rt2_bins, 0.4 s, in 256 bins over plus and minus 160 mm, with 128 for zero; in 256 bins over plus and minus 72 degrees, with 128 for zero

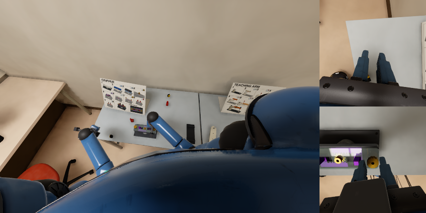R 370 -49 111, 1 0 -100, -22 -98 0, 30. L 468 397 127, 43 20 -88, 72 -66 20, 21. Base. Head -16 60. Camera 94 -18 948, 48 -13 -87, -27 -96 0

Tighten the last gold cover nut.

0 128 128 128 127 128 210 175 128 128 128 128 128 128 198 128 128 128 128 128
